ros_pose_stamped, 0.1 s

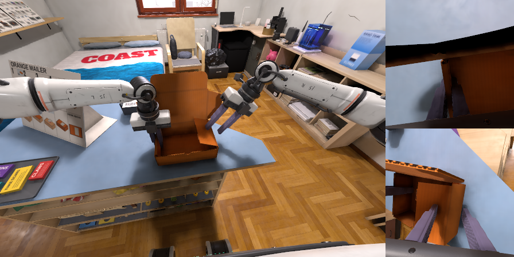R 515 -137 81, -2 53 -85, 4 -85 -53, 55. L 505 99 17, 1 0 -100, 6 -100 0, 9. Base. Head -6 46. Camera 149 -9 471, 69 -7 -72, -10 -99 0
right_pose: {position: {x: 0.5147, y: -0.1369, z: 0.0810}, orientation: {x: -0.961, y: -0.023, z: 0.005, w: 0.276}}
right_gripper: {position: 0.0551}
left_pose: {position: {x: 0.5049, y: 0.0988, z: 0.0171}, orientation: {x: -1.000, y: -0.029, z: -0.003, w: 0.002}}
left_gripper: {position: 0.0092}
base: {forward: 0.0000, left: 0.0000, turn_left: 0.000}
head: {pan: -0.105, tilt: 0.804}

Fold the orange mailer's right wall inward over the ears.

right_pose: {position: {x: 0.5143, y: -0.1200, z: 0.0751}, orientation: {x: -0.967, y: -0.022, z: 0.006, w: 0.254}}
right_gripper: {position: 0.0557}
left_pose: {position: {x: 0.5038, y: 0.0982, z: 0.0114}, orientation: {x: -1.000, y: -0.030, z: 0.002, w: 0.000}}
left_gripper: {position: 0.0074}
